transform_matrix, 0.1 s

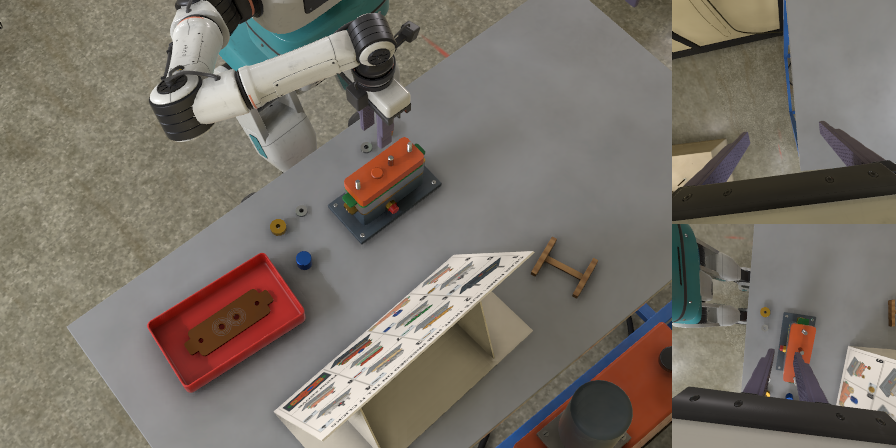R 398 -159 1087, 1 0 -100, 100 -5 1, 35. L 493 453 1059, 0 0 -100, 0 -100 0, 128. Base. Camera 1082 -727 2562, -36 24 -90, 65 76 -6
right matrix: 0.048 0.999 0.005 0.398 0.999 -0.048 -0.003 -0.159 -0.002 0.005 -1.000 1.087; gripper: 0.035
left matrix: 1.000 0.001 0.001 0.493 0.001 -1.000 0.000 0.453 0.001 0.000 -1.000 1.059; gripper: 0.128
base: 0.000 0.000 0.000

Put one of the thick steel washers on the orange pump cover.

right matrix: 0.048 0.999 0.000 0.363 0.999 -0.048 -0.001 -0.145 -0.001 0.000 -1.000 1.077; gripper: 0.036
